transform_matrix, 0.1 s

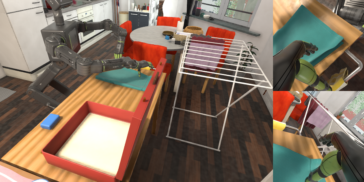R 676 -144 87, 33 27 -90, 71 56 43, 96, tips 15 -13 123, 21 106 124, 4 106 125, -12 107 121, -28 104 102. L 453 108 83, 18 32 -93, 45 81 37, 96, tips 15 12 123, 21 -106 124, 4 -106 126, -13 -107 121, -28 -103 103. Base. Camera 596 -1291 724, 1 81 -59, 100 1 3
right matrix: -0.620 0.710 0.334 0.676 0.784 0.559 0.268 -0.144 0.003 0.428 -0.904 0.087; gripper: 0.096; thumb: 0.015 -0.013 0.123; index: 0.021 0.106 0.124; middle: 0.004 0.106 0.125; ring: -0.012 0.107 0.121; little: -0.028 0.104 0.102
left matrix: -0.872 0.455 0.179 0.453 0.489 0.810 0.325 0.108 0.003 0.371 -0.929 0.083; gripper: 0.096; thumb: 0.015 0.012 0.123; index: 0.021 -0.106 0.124; middle: 0.004 -0.106 0.126; ring: -0.013 -0.107 0.121; little: -0.028 -0.103 0.103
base: 0.000 0.000 0.000

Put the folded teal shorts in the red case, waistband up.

right matrix: -0.620 0.710 0.334 0.676 0.784 0.560 0.268 -0.144 0.003 0.428 -0.904 0.086; thumb: 0.015 -0.012 0.123; index: 0.021 0.106 0.125; ring: -0.012 0.106 0.122
left matrix: -0.872 0.455 0.179 0.453 0.489 0.809 0.325 0.108 0.003 0.372 -0.928 0.083; index: 0.021 -0.107 0.124; middle: 0.004 -0.107 0.126; little: -0.028 -0.105 0.103
base: 0.004 0.023 -0.111
